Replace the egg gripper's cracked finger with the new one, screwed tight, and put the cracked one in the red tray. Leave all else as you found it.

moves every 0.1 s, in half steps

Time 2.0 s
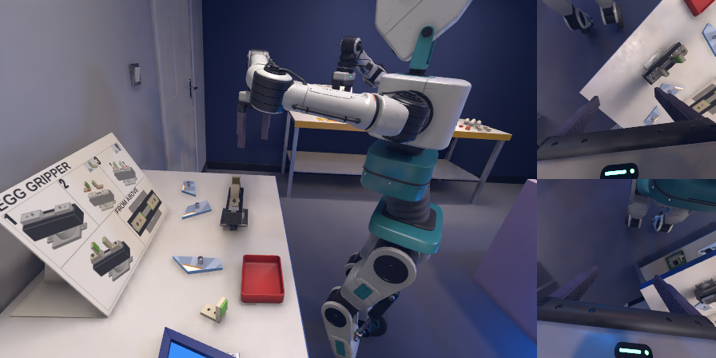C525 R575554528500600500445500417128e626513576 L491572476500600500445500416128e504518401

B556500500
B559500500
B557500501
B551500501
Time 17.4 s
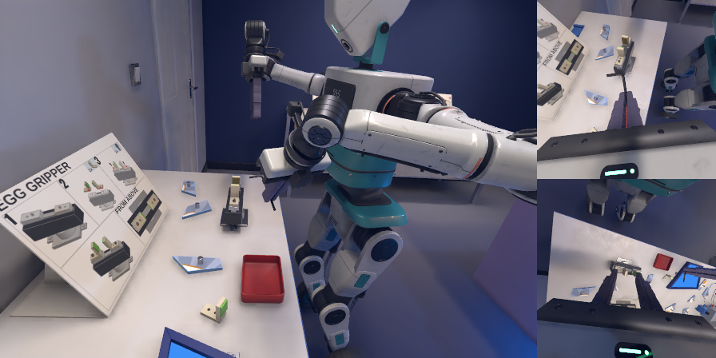C525 R493547463508593463518462409033e499514556 L506575387476580555590498543005e596526328

R473490383449500491500 L468484626516522506500
R487510401456502493500 L468484626516522506500
R496524424464502496500 L468484622514522507500
R503526451472500496500 L472486609514518507500
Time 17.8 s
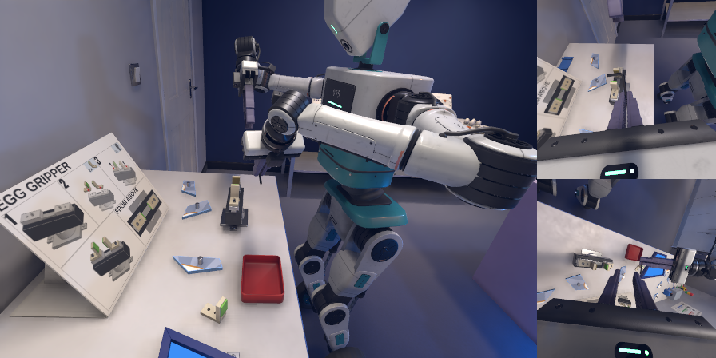C525 R491550443512577437514436424030e496526553 L499571414483573567596499526005e577528329

R504520472481500497500 L477488594511516506500
R503510486 L483490568509512505500e448498515
R502504495 L487494542505506502500e466498512
L494496518503502501500e483504507
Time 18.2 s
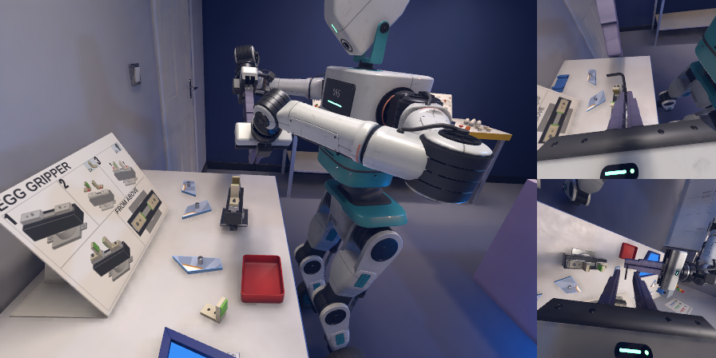C525 R492552441513573433514432428030e497531554 L496570428486568572598500519005e564529333

Le498504501
L500500500
hold
R499500498
R501508491
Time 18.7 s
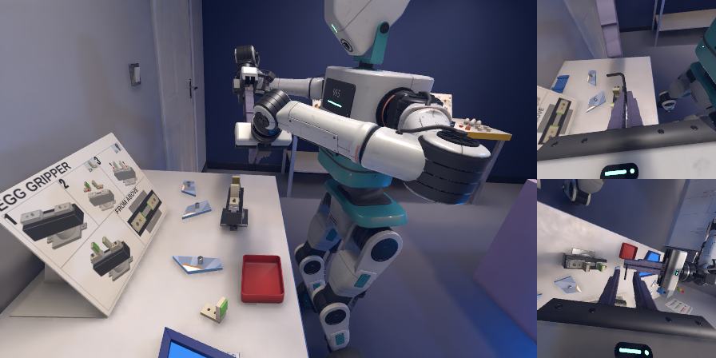C525 R491552440513573433514432428030e497531554 L496570428486568572598500519005e564530333

R504518483
R505528476
R507534471
R507534469
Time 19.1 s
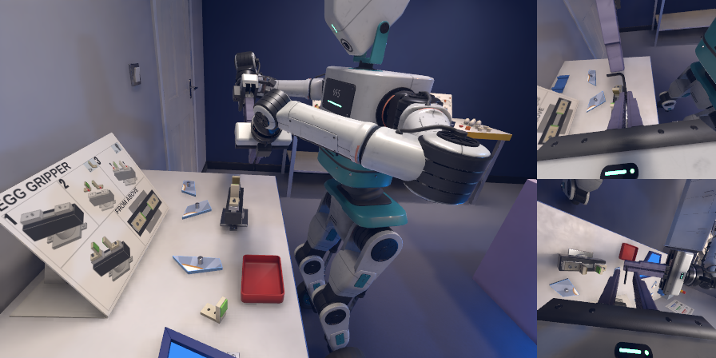C525 R493558435513573433514432428030e496533550 L496570428486568572598500519005e564530333

R506530472
R505526476
R503520481498500501470
R502510490
